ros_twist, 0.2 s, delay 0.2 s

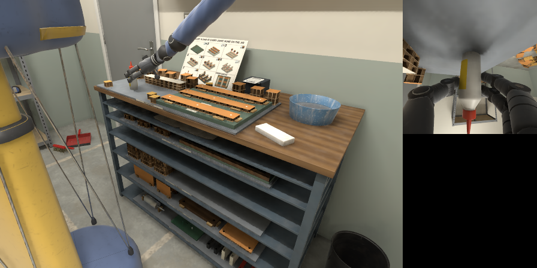R 631 -21 961, 11 84 -54, -99 15 2, 40, tips 0 -32 177, 15 32 178, -15 30 178. Base. Camera -487 -734 1267, 85 24 -46, 28 -96 1

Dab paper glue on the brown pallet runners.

twist: {linear: {x: 0.000, y: 0.000, z: 0.000}, angular: {x: 0.00, y: 0.00, z: 0.00}}
gripper: {position: 0.058}
thumb: {thumb_x: 0.000, thumb_y: -0.049, thumb_z: 0.000}
index: {index_x: 0.000, index_y: 0.041, index_z: 0.000}
middle: {middle_x: 0.000, middle_y: 0.053, middle_z: 0.001}
cmd_vel: {linear: {x: 0.000, y: 0.000}, angular: {z: 0.00}}
